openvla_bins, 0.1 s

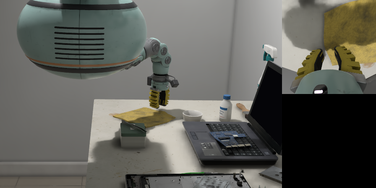R 73 39 1843, -4 96 27, -66 18 -73, 30. Camera 580, 3 -96 -27

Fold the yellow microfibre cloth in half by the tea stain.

127 133 129 127 128 128 82
